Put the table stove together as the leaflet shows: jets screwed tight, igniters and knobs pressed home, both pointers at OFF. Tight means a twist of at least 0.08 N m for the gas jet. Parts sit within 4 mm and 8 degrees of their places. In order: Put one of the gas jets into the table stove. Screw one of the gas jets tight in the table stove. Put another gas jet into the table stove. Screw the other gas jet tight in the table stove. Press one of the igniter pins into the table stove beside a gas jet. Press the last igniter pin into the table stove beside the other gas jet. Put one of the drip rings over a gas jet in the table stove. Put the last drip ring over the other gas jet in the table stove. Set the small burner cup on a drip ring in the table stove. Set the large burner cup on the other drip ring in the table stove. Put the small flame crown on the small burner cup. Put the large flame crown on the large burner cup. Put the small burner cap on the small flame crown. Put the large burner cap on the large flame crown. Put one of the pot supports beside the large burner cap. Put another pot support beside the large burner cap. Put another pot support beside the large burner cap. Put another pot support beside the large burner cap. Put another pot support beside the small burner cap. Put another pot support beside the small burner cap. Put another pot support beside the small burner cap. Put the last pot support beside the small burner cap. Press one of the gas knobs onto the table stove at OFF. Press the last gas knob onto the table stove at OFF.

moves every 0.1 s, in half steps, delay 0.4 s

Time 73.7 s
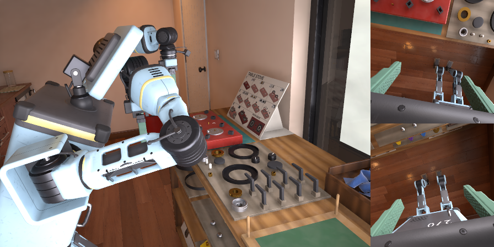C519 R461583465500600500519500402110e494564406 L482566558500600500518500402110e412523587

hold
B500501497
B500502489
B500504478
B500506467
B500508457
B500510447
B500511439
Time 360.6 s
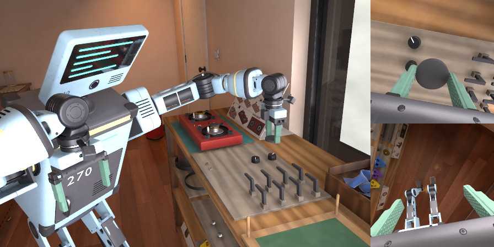C519 R433593400500600500439500421110e378560351 L575609510501600500518499402057e516564562

L458494585
L461494586
L461496586
L461498586
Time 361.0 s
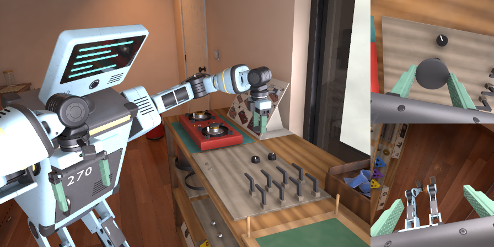C519 R433593401500600500439500421110e378560351 L566608529501600499518499402057e507571579

L461498582
L468498565
Re498500501 L476498547e470512523
Re501500502 L480498539e471496521
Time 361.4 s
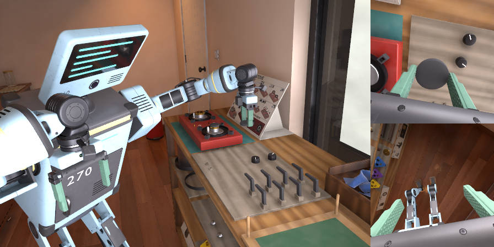C519 R433593401500600500439500421110e378560351 L558607547501600499518499402057e497580591

L480500539
Re500502500 L475498549e464500524
L466496565500500500500e449498531
Re498496501 L456500579e438498535
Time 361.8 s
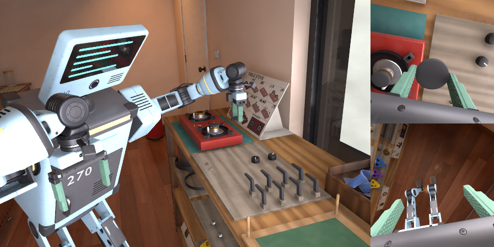C519 R433593401500600500439500421110e378559351 L551606560501600499518499402057e490584597

L456498584e434498534
L457498588e436496529
L463496587500498500500
L464500589e445500519
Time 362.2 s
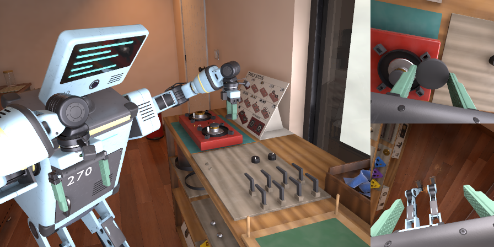C519 R433593401500600500439500421110e378559351 L545606572500600500518500402057e480584603

L461500588500496500500
L458500589e446498515
L459500589
L460502591503498501500
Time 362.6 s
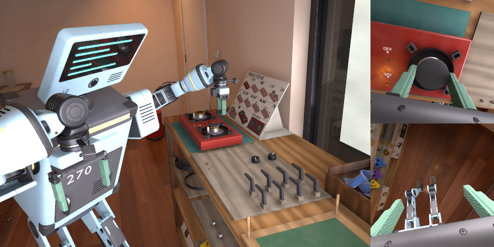C519 R433593401500600500439500421110e378559351 L536606591500600500519500402057e467584609

L462502590502496499500
L461500588
L461500588500498500500
L463502587
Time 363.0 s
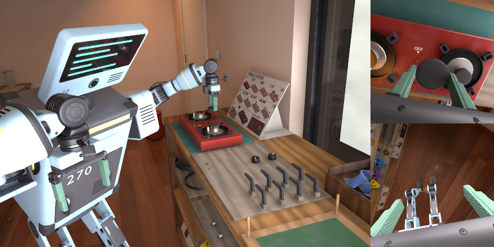C519 R433593401500600500439500421110e378559351 L528607610500600499520499402057e457584611

L466504584500498500500e482484502
L472510571502496499500
L479524548
L488532526
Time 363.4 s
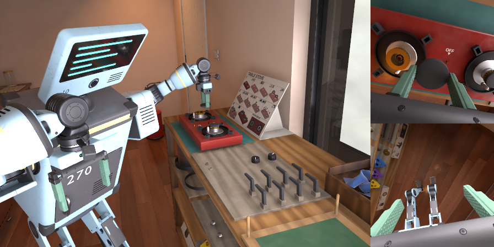C519 R433593401500600500439500421110e378559351 L519607630500600499522499403057e451584612

L496526512
L499516504
hold
hold
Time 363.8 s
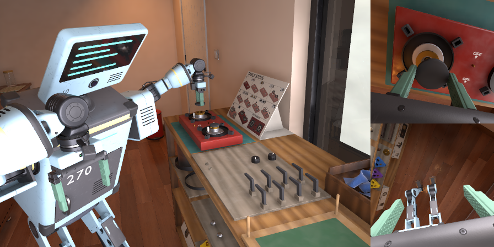C519 R433593401500600500439500421110e378559351 L514611643501600500524500403057e448584613

hold
L501502497
L502506499
L500510500
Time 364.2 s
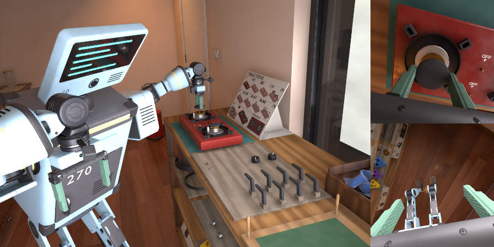C519 R433593401500600500439500421110e378559351 L514614644501600500524500403057e448585613

L498510501
L498510501
L500510500
L500510500
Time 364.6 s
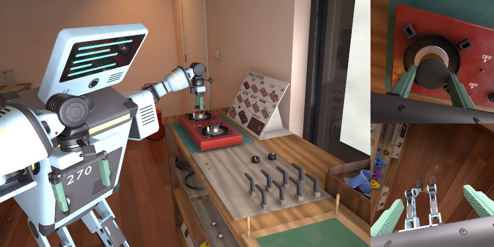C519 R433593401500600500439500421110e378559351 L514616644501600500524500403057e447585613

L500508500
L500506500
L500504500
L500504500
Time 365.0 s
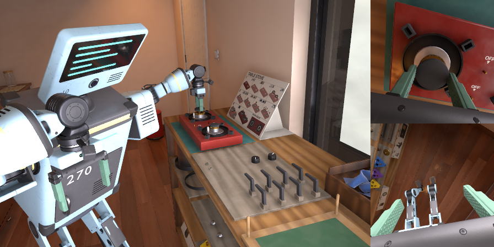C519 R433593401500600500439500421110e378559351 L514618644501600500524500403057e447586613

L500506500
L500506500
L500504500
L500502500
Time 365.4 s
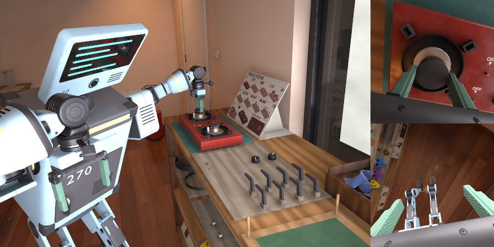C519 R433593401500600500439500421110e378559351 L514620644501600500524500403057e447587613

L500502500
L500502500
L498502501
L498504501
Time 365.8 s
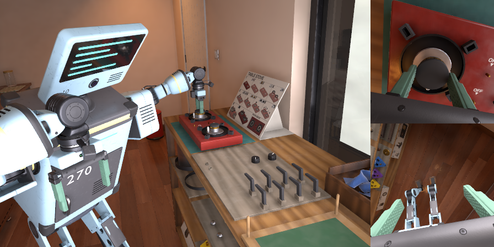C519 R433593401500600500439500421110e378559351 L514621644501600500524500403057e447587613

L500506500
L500498500
hold
hold
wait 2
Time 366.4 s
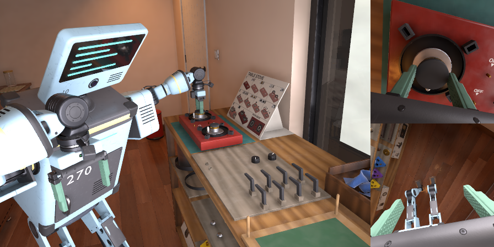C519 R433593401500600500439500421110e378559351 L514621644501600500524500403057e447588613

hold
L500500500500500500514
L500500500500500500513
hold
hold
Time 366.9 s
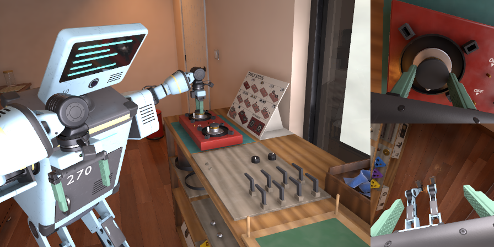C519 R433593401500600500439500421110e378559351 L514621644501600500524500403057e446588613

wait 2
L500486500
L499470498500500500503
L501454485500504500500
L506446468500508500490
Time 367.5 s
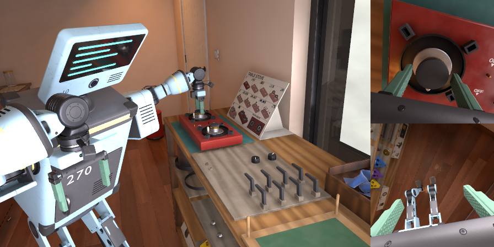C519 R433593401500600500439500421110e378559351 L514621644501600500524500403070e446588613

L513458442500512500500
L518478419501516502495
L518492407501520502500
L517498405498522501496
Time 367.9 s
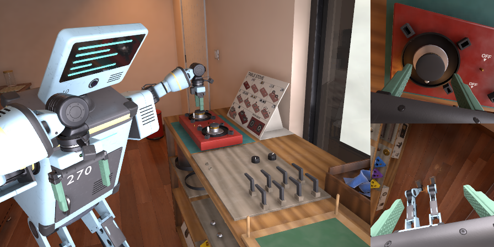C519 R433593401500600500439500421110e378559351 L514612641501600500521500402063e447585613

L515500405498520501500
L516500407498520501495e510502499
L518502407498522501500
L518502409498522501496
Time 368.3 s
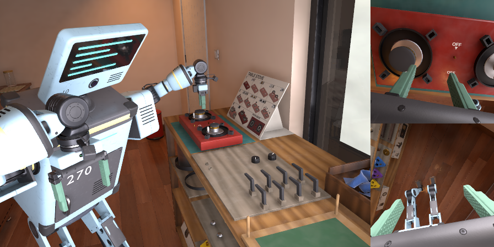C519 R433593401500600500439500421110e378559351 L518609622500600501507501400054e448586612

L519500410498520501500
L517498411498520501495
L516498409497520499500
L516500407499520498495
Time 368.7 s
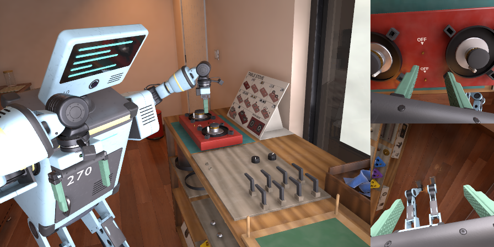C519 R433593401500600500439500421110e378559351 L521609602500600501492501400045e452587612

L516502407500520500500
L513502406498522501496
L515500405498522501500e553484483
L518500407500520500496
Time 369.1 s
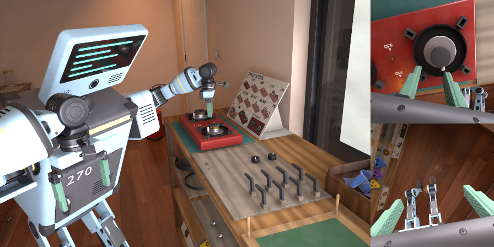C519 R433593401500600500439500421110e378559351 L525609583501600500477500403035e461587610

L518500407500520500500
L517498405498522501497
L518500407498522501500
L518502409499522498500
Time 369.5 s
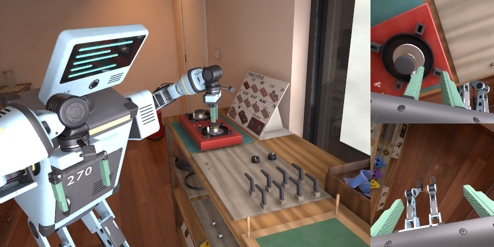C519 R433593401500600500439500421110e378559351 L528609565500600500464500407027e469585608

L519502410499524498500
L519502410497526499500
L518504409497526499500
L518504409497526497500e556478448
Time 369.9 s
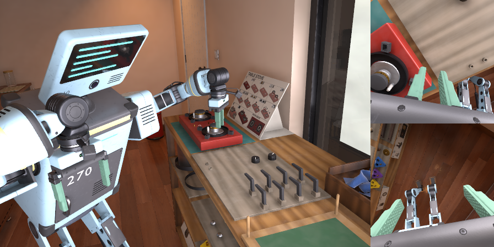C519 R433593401500600500439500421110e378559351 L532609543500600500448500415024e487582599

L516504407497526497500
Re496496501 L516506407497526499500e548468443
L516508407499526498500
L520502406497526497500
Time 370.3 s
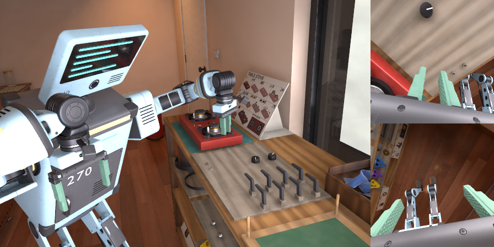C519 R433593401500600500439500421110e378559351 L536610523501600499432500426024e500579588

L517506405497526499500
L518506407497524499500
L518504409497526499500
L516506409497526499500
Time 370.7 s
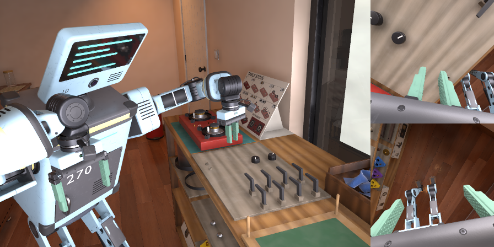C519 R433593401500600500439500421110e378558351 L539611503502600497419500441024e511573574

L516506409497526497500
L518508409495526498500e521482421
L518518413496524499500
L515530423497520499500
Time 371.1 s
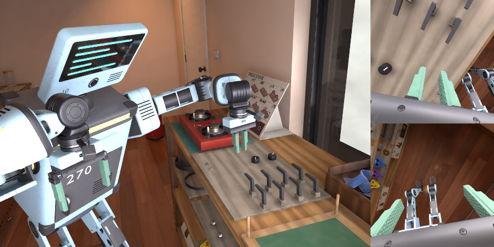C519 R433593401500600500439500421110e378558351 L543612483502600496410500457024e518569558

L508540450499512498500
L505544477
L502536493
L499524498498500501500
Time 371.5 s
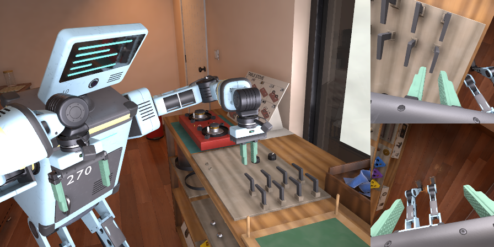C519 R433593401500600500439500421110e378558351 L547616464501600493403499474024e522567541

L498512501
hold
hold
L500504500
